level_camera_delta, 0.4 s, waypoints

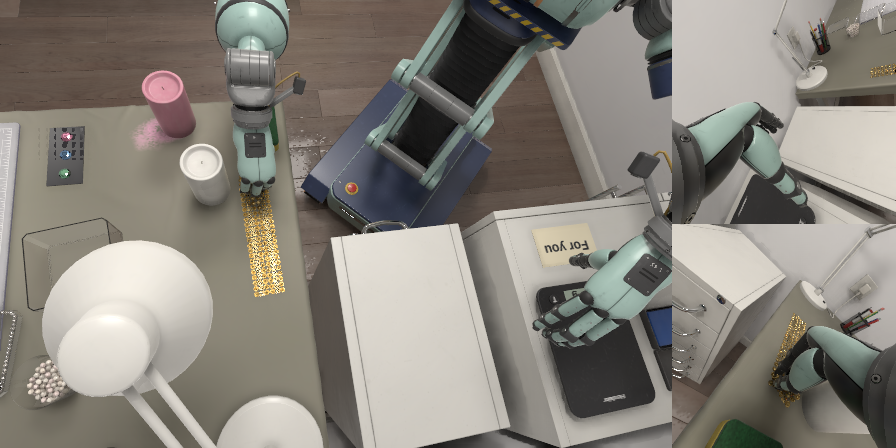R -47 701 307, -10 99 -2, 16 -1 -99, 0, tips 15 37 126, 21 52 126, 4 50 127, -12 47 122. L 392 503 79, 0 100 0, 59 0 81, 96, tips 15 12 123, 21 -106 124, 4 -106 125, -13 -107 122. Camera 718, 13 94 31, 99 -14 0

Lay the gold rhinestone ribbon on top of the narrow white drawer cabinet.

R511455484498499497501t504537482i498481490m501488493r500500500 L500500500500500500500
